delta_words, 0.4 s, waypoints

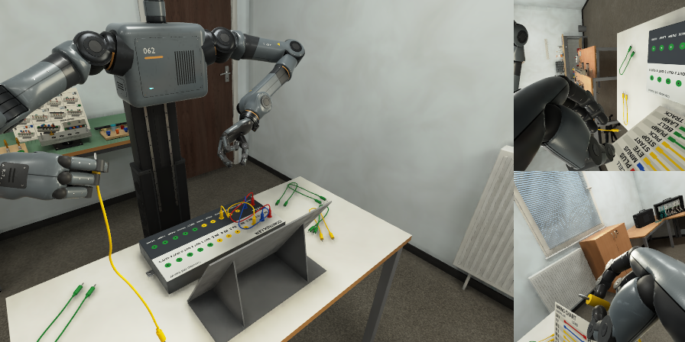R -261 249 461, 50 46 73, 86 -17 -48, 1, tips 18 33 107, 25 56 109, 6 45 65, -13 42 58. L -57 419 858, 18 67 -72, 97 0 24, 24, tips 17 -26 123, 25 -67 124, 6 -67 125, -13 -40 67. Base. Camera 763, 1 46 89, 100 -2 0

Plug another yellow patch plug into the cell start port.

R right 53 up 98 away 118 ccw 10 close 1t501504499i500496498m500500500r500500500 L right 0 close 1t500500500r500500500
